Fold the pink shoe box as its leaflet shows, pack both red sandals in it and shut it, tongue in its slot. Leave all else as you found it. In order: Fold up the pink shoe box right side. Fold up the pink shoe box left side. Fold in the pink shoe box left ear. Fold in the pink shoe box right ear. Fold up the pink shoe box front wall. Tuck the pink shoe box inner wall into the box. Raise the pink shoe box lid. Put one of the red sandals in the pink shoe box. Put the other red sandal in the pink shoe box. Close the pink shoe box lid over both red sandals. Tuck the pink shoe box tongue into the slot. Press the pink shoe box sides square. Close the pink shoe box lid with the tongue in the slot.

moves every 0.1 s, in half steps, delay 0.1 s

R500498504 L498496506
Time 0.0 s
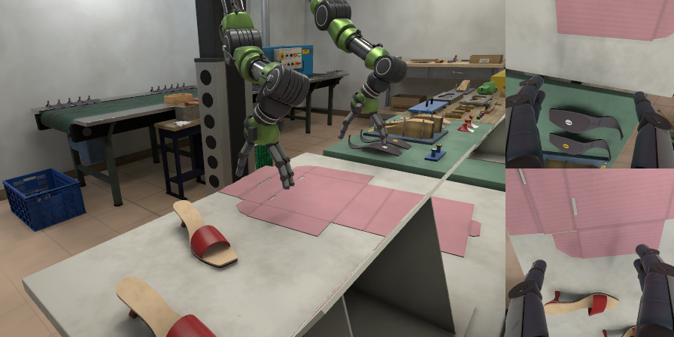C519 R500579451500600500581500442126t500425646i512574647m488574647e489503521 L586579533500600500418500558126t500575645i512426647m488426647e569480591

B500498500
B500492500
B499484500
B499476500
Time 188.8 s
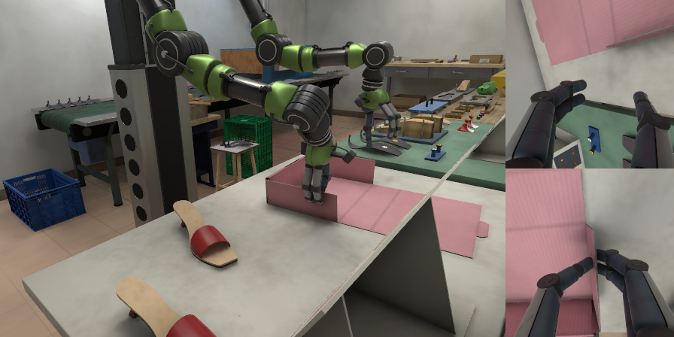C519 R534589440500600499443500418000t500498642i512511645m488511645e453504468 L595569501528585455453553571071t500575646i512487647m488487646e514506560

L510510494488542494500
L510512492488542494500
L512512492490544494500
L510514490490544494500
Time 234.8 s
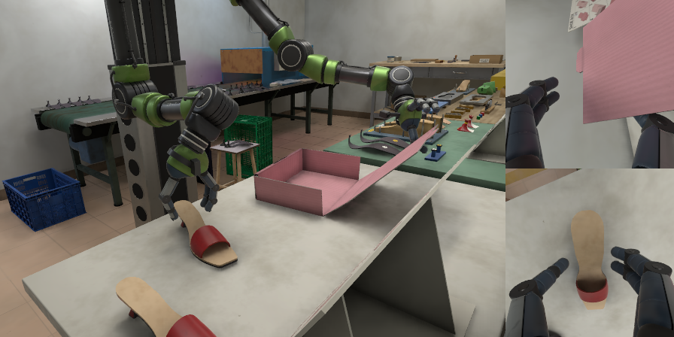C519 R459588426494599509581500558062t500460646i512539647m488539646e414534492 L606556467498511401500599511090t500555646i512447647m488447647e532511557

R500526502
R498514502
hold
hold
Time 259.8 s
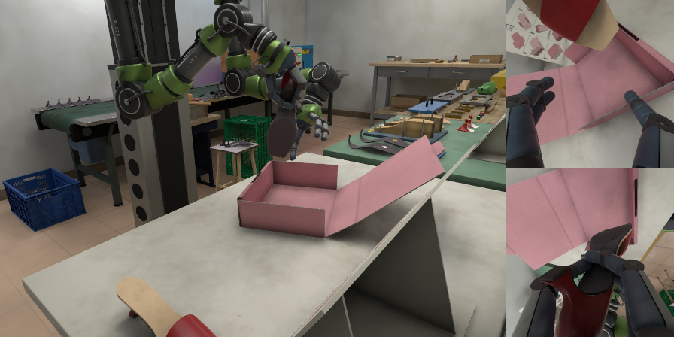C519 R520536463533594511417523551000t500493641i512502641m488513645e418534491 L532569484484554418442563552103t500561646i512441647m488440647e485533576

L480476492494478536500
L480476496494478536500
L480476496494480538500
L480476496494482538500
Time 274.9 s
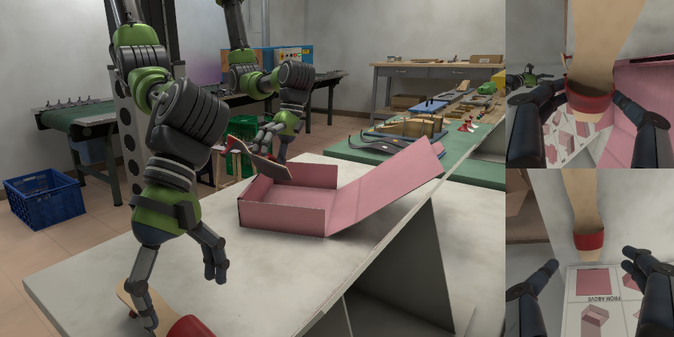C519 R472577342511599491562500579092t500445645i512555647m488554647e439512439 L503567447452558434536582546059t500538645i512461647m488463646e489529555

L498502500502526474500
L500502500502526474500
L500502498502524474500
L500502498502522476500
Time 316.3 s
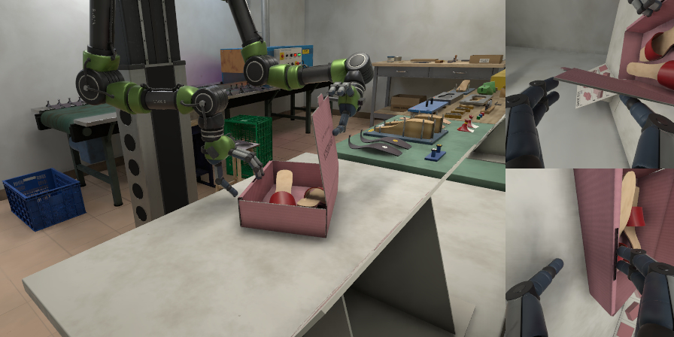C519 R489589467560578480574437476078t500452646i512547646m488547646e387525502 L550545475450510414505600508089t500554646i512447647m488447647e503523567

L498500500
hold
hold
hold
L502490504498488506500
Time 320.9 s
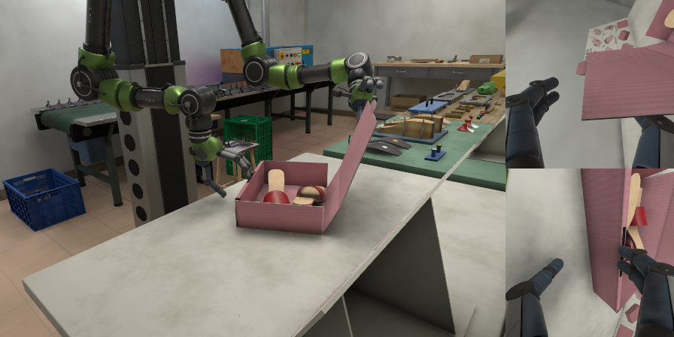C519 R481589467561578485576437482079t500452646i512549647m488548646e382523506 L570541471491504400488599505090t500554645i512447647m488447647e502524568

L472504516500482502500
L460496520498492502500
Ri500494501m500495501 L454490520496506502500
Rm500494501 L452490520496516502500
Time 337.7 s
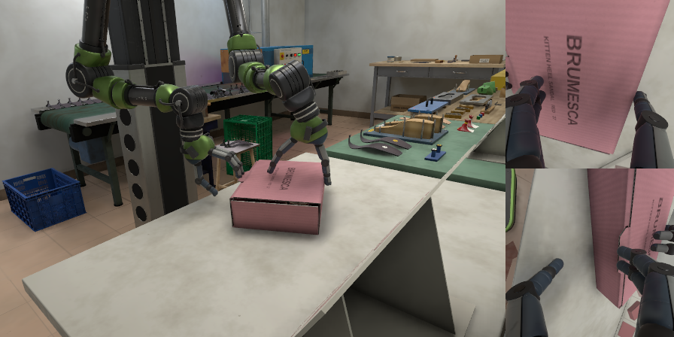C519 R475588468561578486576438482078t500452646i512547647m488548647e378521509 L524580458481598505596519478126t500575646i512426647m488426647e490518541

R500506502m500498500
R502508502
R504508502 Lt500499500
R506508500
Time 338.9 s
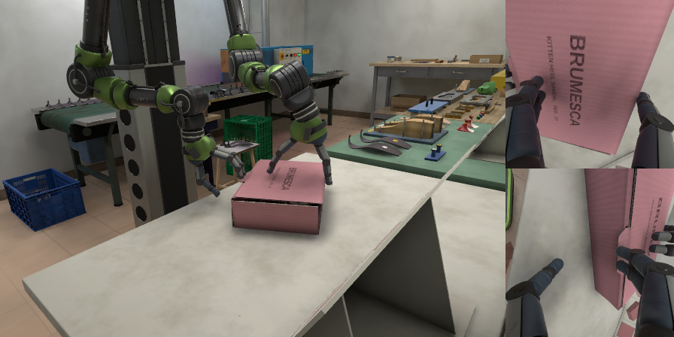C519 R477589468561578486576437482077t500452646i512546647m488546647e379521509 L524580458481598505596519478126t500578644i512426647m488426647e490518541

Ri500500501m500499500 Lt500493503
Lt500492503
hold
Ri500501500 Lt500492503
Rm500501500 Lt500492503
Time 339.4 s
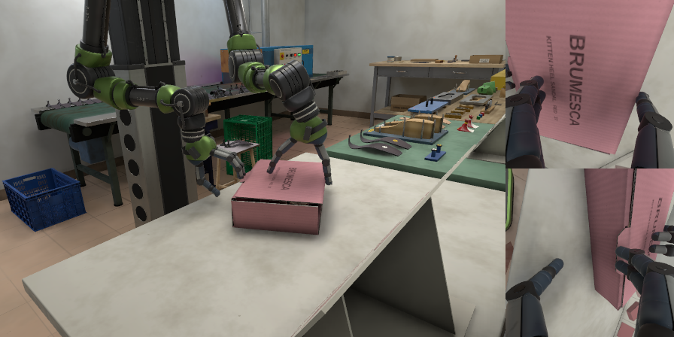C519 R477589468561578486576437482076t500452646i512545647m488545647e379521509 L524580458481598505596519478126t500577645i512426647m488426647e490518541

Ri500502500 Lt500492503
Lt500492503
Ri500502501 L494498502
R504506500i500502501 L492498502t500491504
Ri500503501m500501501 L490498504
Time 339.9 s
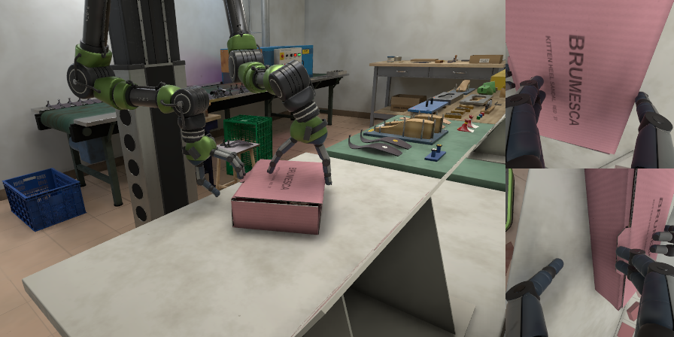C519 R477589468561578486576437482077t500452646i512546646m488546646e379521509 L524580458481598505596519478126t500576645i512426647m488426647e490518541

R506506500m500502501 L490500504
R508506500 L488500504
L488500504t500490504
Ri500504500m500503500 L490500504500500502500
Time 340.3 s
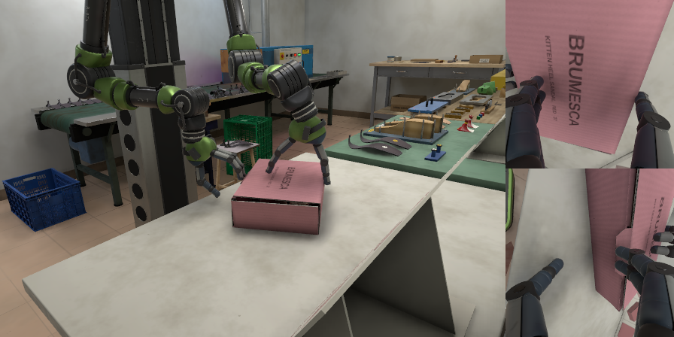C519 R477590468561578486576437482076t500452646i512545647m488545647e379521509 L523580459482598505596519478126t500576645i512426647m488426647e490518542

Ri500505500m500504500
Ri500506500m500505500 Lt500491503
Ri500507500m500506500
hold
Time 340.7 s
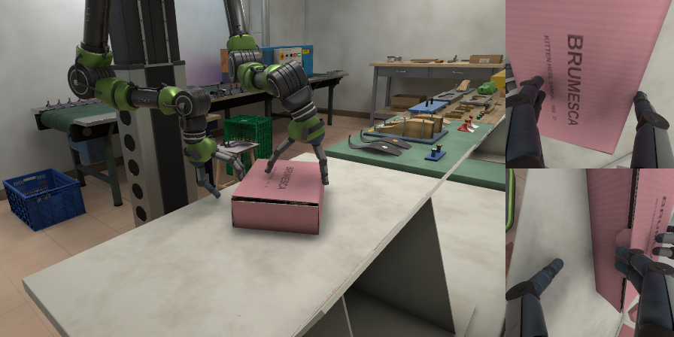C519 R477590468560578486576438482075t500452646i512545647m488544647e379521508 L523580459481598505596519478126t500574646i512426647m488426647e490518542

Ri500507500m500507500
Ri500508500 Lt500492502
hold
R506494500m500507500
R506490500i500508499m500508499
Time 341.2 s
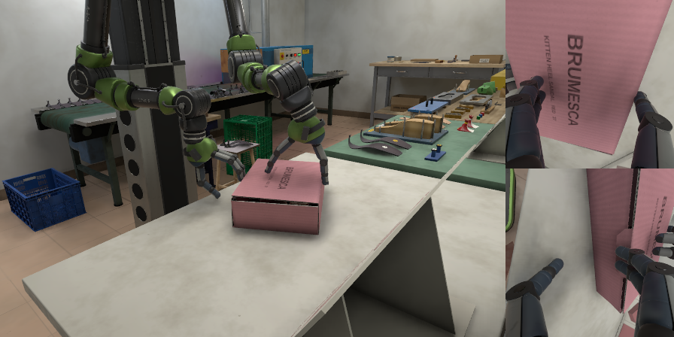C519 R477590468560579486577438482076t500452646i512545647m488545647e379521508 L523580459481598505596520478126t500575645i512426647m488426647e490518542

R506488500 Lt500492503
R504486500i500508499 Lt500493503
R502486500i500508500
R504486500
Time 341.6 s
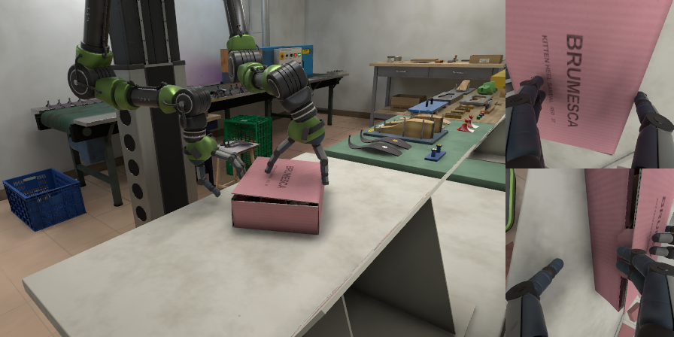C519 R477589468560579486577438482078t500452646i512547646m488547646e379521508 L523580459481598505596520478126t500575645i512426647m488426647e490518542

R504486500m500506500
R506488500m500505500 Lt500492504
R506488500
Ri500505500m500504500
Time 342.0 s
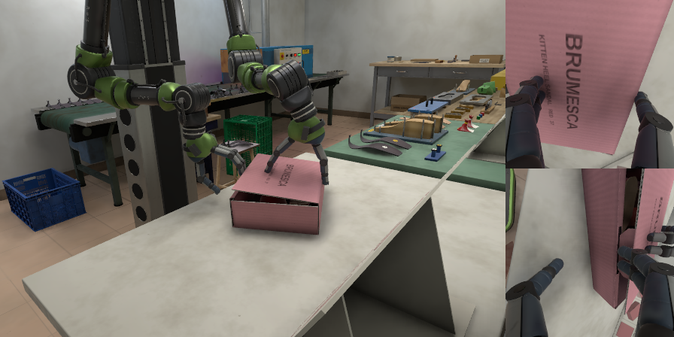C519 R477587468560579486577438482080t500452646i512549647m488549646e379521508 L523580459481598505595520478126t500575646i512426647m488426646e490518542

Lt500492503
Ri500505500m500503500
R504496502i500504499
hold
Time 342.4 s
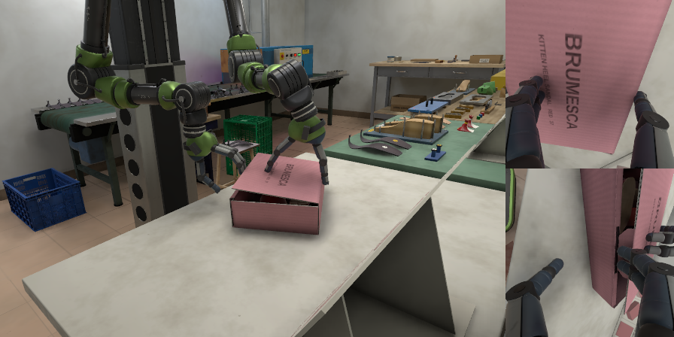C519 R477586468560579486577438482079t500452646i512548647m488548646e379521508 L523580459481598505595520478126t500575646i512425646m488425646e490518542

hold
Lt500493502
Ri500504500 Lm500501501
R504500500 Li500501501
R506502500 L496502502500500498500
R508504500 L496504502500500496500i500502501m500502501
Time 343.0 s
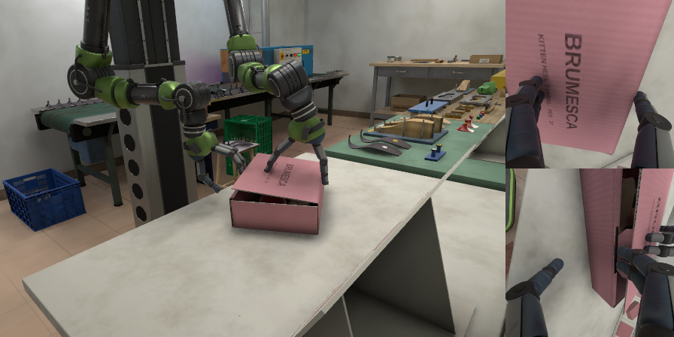C519 R477586468560579486577438482078t500452646i512547646m488547646e379521508 L523580459480598505595520478126t500574646i512425647m488425647e490518542

R508504500i500504501 Lt500494502
L496504502498500496500m500502500
R506500500 Li500501500
hold
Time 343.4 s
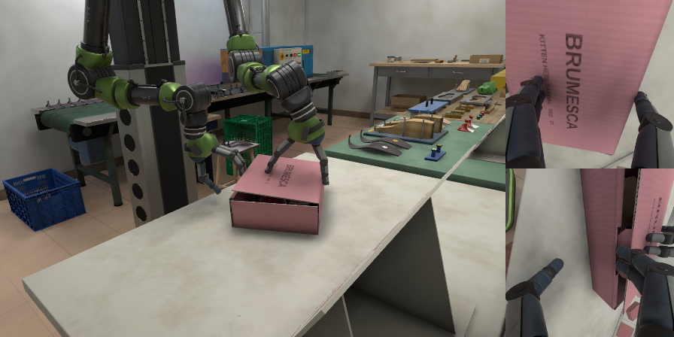C519 R478587468560579486577438482077t500452646i512546647m488547646e380522508 L523580459482598505596518478126t500575645i512426647m488426647e490518542

hold
R506500500 Lt500494503
R506502502i500506500 L494502504500500498500
R504504502m500505501 L494504504500500496500
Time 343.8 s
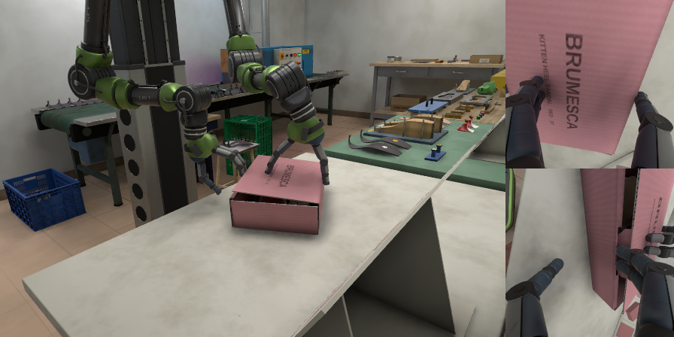C519 R478587468560579486577438482077t500452646i512546647m488547646e380522508 L523581459483598504596518478126t500576645i512426647m488426646e489518542

R504504502 L494504504498500496500
R500506502i500506499 L494504504498500496500t500492503
R496506502m500505500 L494504504498500496500
R494508502 Lm500500501
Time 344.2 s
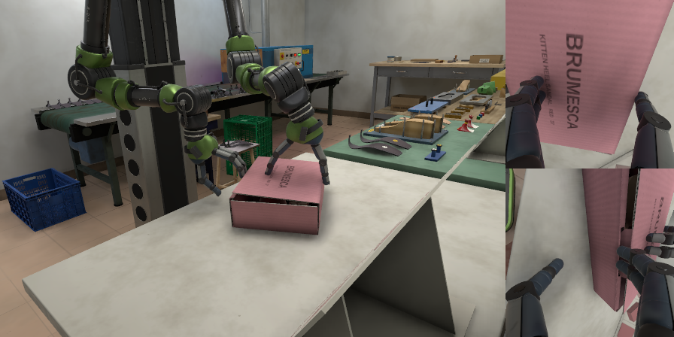C519 R477589468560579486576438482078t500452646i512548647m488547647e380522508 L523581459485599504596515478126t500576645i512426647m488427646e489519543

R494510502 L496504502500500496500
R496512502i500503500 L498504502500500496500t500493503
R498512504 Li500501500
Ri500498500m500501500 L498504502
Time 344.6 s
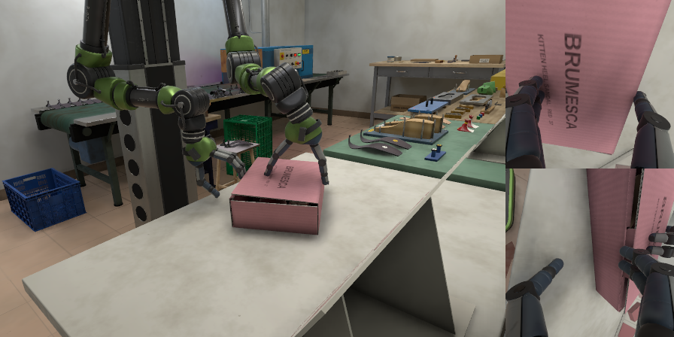C519 R476590468561578486576438482082t500452646i512551646m488551647e379521509 L523581459487599503597513478126t500574646i512425646m488425647e488519543

R502506502i500496500m500498500 L496504502500500498500m500503501
Ri500494501m500497500 Lt500495502i500502501
Ri500493501m500496500
Ri500493501m500495501
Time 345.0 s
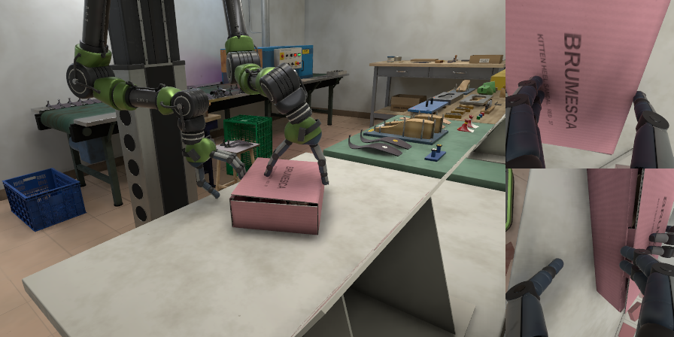C519 R476590468562578486575437482082t500452646i512551646m488551646e378521509 L523581459488599503597512478126t500574646i512426646m488425647e488519543

Ri500492501m500495501 Lt500495501m500503500
Ri500492501m500494501 L498504502t500496501i500502501
Ri500491500m500493500 L498506502498500496500
Ri500491500 Lm500503501
Ri500490500m500493500 L500504504498500494500
Rm500493501 L500504504498502494500
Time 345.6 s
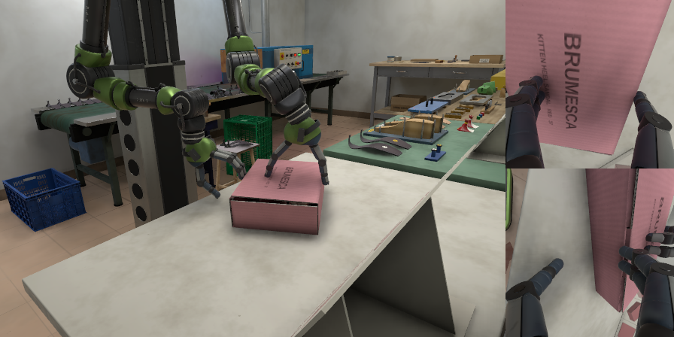C519 R477590468562577485575437482081t500452646i512550646m488550646e379521509 L523582459490599503597511478126t500574646i512425646m488426646e488519544

Ri500490501m500492501 L500506502498502494500t500497501
L498506502498500494500i500503501
Ri500489501m500492501 L498506502500500496500
Ri500489500m500491500 Lt500498501m500503502
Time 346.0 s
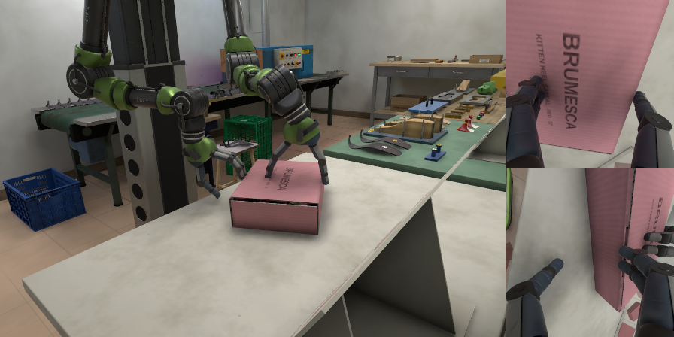C519 R477590468562577485575436482080t500452646i512549646m488549646e379521509 L523582459492600502597508477126t500573646i512425646m488426646e487520544

Lt500499501i500504502
Ri500488500m500491500
Rm500491500 L498504504i500505502m500504502
hold
Ri500488500m500490500 Lt500499501
Lt500499500
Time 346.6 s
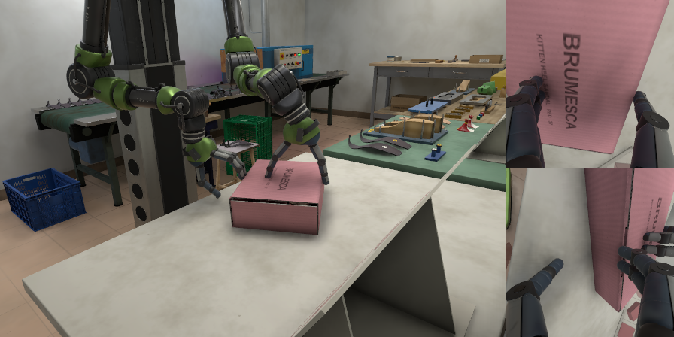C519 R477590468562577485575436482079t500452646i512548646m488548646e379521509 L523582459492600502597509477126t500575646i512426646m488426647e487520544

R494506504 Lt500499500
R490502504i500487500 Lt500499500
R484496506 Li500505502
R474492508
R460490512m500490500 Lt500501500
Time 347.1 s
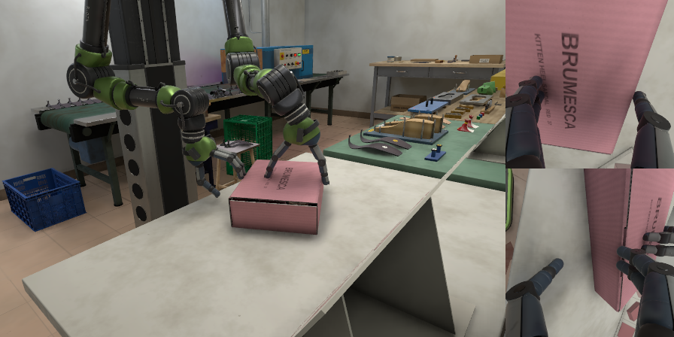C519 R476589468561578486576437482078t500452646i512547647m488547647e378521509 L523582459491600502597509477126t500574646i512424646m488424646e487520544

R454486514
R462488512m500494500 L502500502m500507502
R478492508i500494499 L506498500i500508503m500508503
Ri500499500m500501500 L508494500500500498500
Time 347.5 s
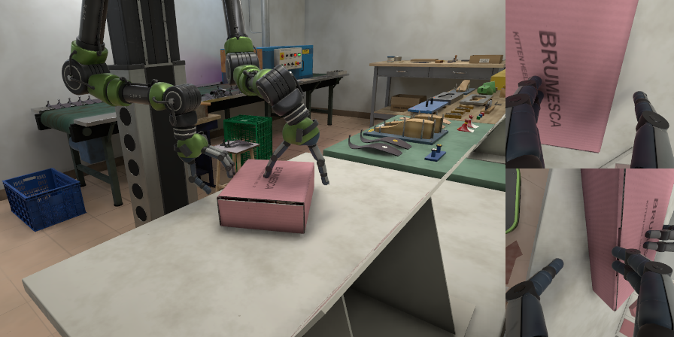C519 R469587470560579486577438482069t500452646i512537647m488539647e373518512 L522582459492600502597509477126t500575646i512425646m488425646e487520544

Ri500508500m500506500 L510492500500500500500m500507502
Ri500510500m500507500 L508494500
Rm500506500 Lm500503501
Li500498499m500497499
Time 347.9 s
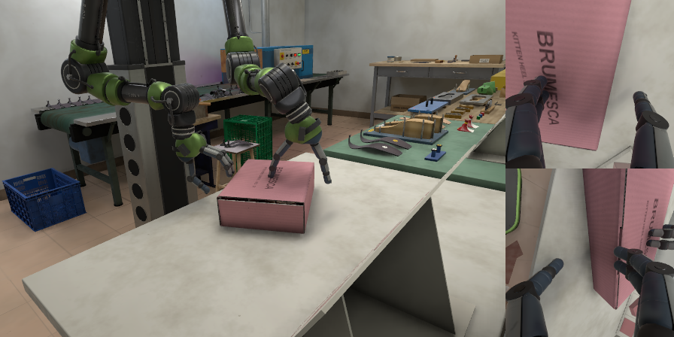C519 R470587470560579486577438482075t500452646i512544647m488544647e373518512 L524581458491600503597509477126t500575646i512431648m488431648e488519544

Li500496498m500495498
Li500495498
L500498502m500497499
R498492502 L500494502
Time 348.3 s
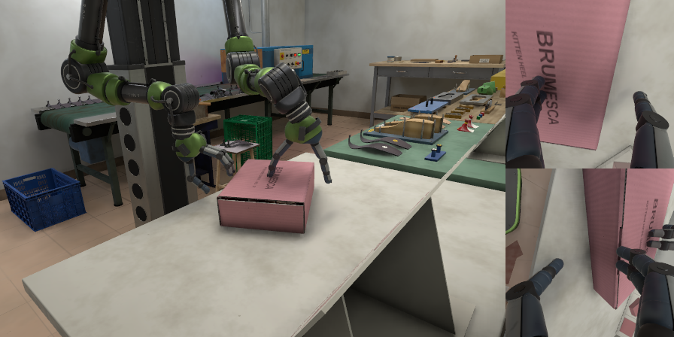C519 R469587470560579486576438482077t500452646i512546646m488546647e373518512 L524581458492600503597509477126t500575646i512427647m488427647e488519544

R496478502 L500488502
R494472502 L500486504
hold
hold
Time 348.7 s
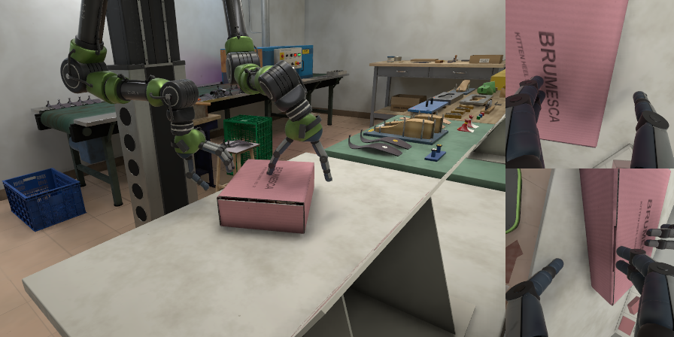C519 R469584470560579486576438482077t500452646i512546646m488547647e372517513 L524579458492600502597509477126t500575646i512426647m488426646e488519544

L500498502
hold
hold
R506492486498488506500 L502486522502486496500
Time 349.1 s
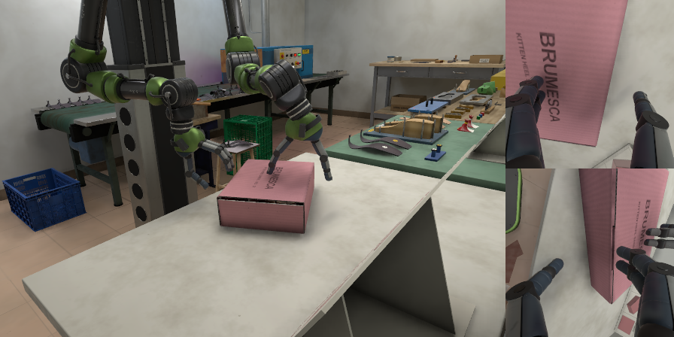C519 R469584470560579486576438482077t500452646i512546646m488547647e372517513 L524579458492600503597509477126t500575646i512426647m488426646e488519544

R512484468496474512500 L506472544504472494500
R518476452496466516500 L506468560506462490500
R518474446496464518500 L506470564506460490500
R516474444498464516500 L502476564504458490500
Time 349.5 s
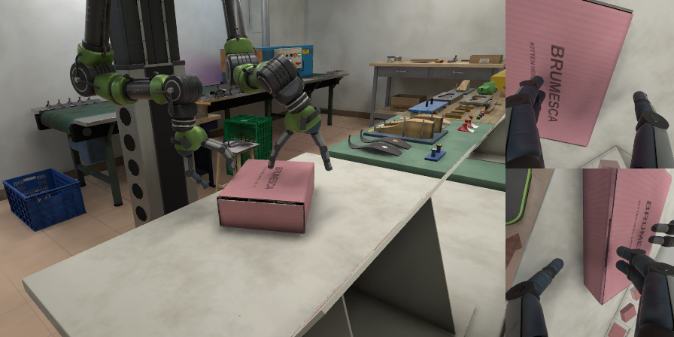C519 R471581464557582493582443494077t500452646i512547646m488547647e379520513 L525575465495600503600505492126t500575646i512426647m488426646e487521547

R514472444500464516500 L498476562500458492500
R514470444502462514500 L494480562498458492500
R514468442502462512500 L490484558494458494500
R514466440502462508500 L488494556492458496500
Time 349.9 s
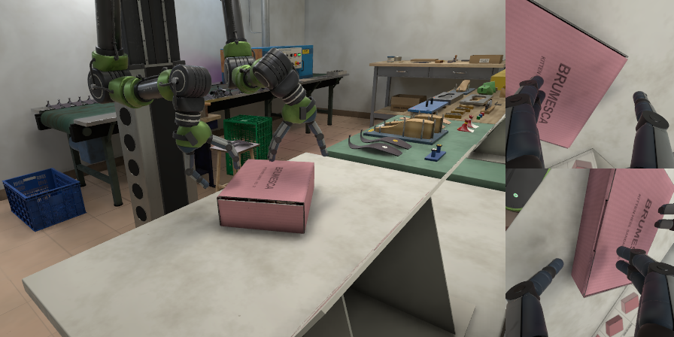C519 R473577455550587505586450513078t500452646i512547646m488547647e392525509 L525571475499600502599500517126t500575646i512426647m488426646e485523553

R516464438500460506500 L490500552488460498500
R522462440500458504500 L490506554486460500500
R528464444500456502500 L490510556486460500500
R534466446500456500500 L492516560486460502500
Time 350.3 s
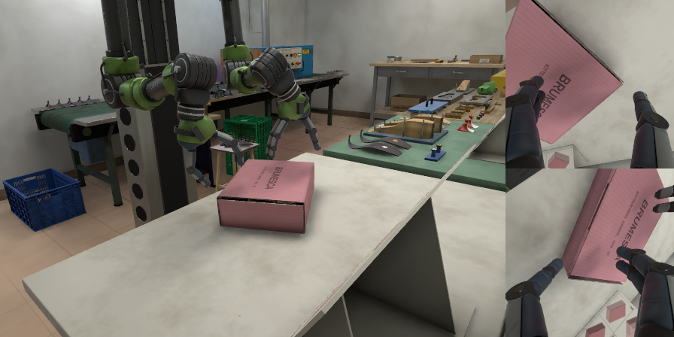C519 R477571444544588517582453533078t500452646i512547646m488547647e404528501 L523571484501600495592501540126t500575646i512426647m488426646e483526561

R534474448498456498500 L494518562486460502500
R534480446498456496500 L496518562486458502500
R532486446498456496500 L496518564486458502500
R532490444498456498500 L496518564488458502500
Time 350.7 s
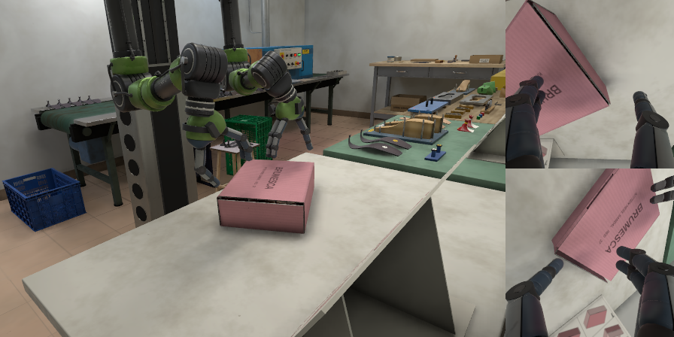C519 R483566434538587529568452555078t500452646i512547646m488547647e416529489 L522575495502599486577507563126t500575646i512426647m488426646e480528573

R532494442496456498500 L492518566488460502500
R532498438496456500500 L492516564488460502500
R532502434496456500500 L492514566488458502500
R528508432494456500500 L494514564490458502500
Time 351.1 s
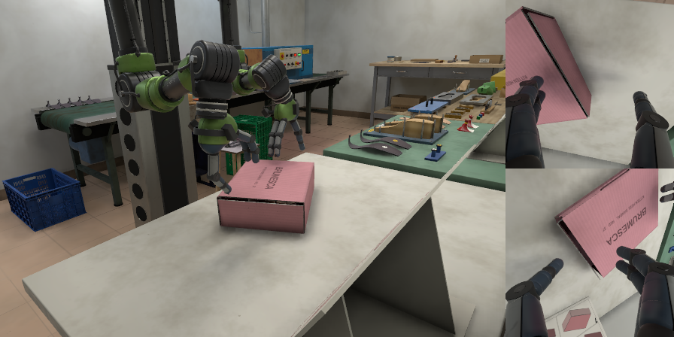C519 R488566425531588537553452570078t500452646i512547646m488547647e423527482 L521578505505598480562513577126t500575646i512426647m488426646e477529581

R524516430494456500500 L494512564490458502500
R522532432496456502500 L494512560490458502500
R520548438496458504500 L492510554490458500500
R514570454498464504500 L494510540488460500500
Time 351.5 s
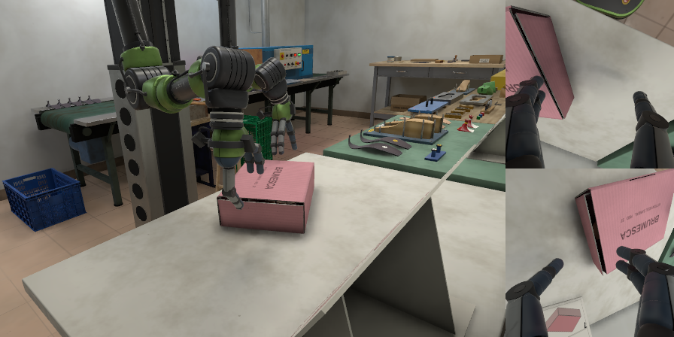C519 R493571412518589542531454583078t500452646i512547646m488547647e433523469 L520580516510596475538519591126t500575646i512426647m488426646e472528592

R506588472498472504500 L496514528488464498500
R502598496500484502500 L496540510492476500500
R502594514 L498564498
R502566520498498500500 L498558494
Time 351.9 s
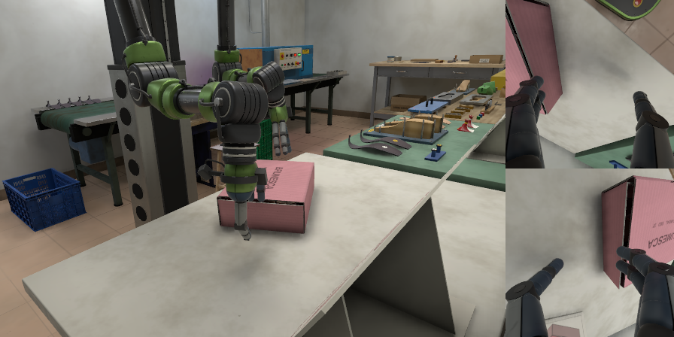C519 R493585409511589545521454586078t500452646i512547646m488547647e436521465 L520584519515595472523524594126t500575646i512426647m488426646e471528596

L498532496
hold
hold
hold
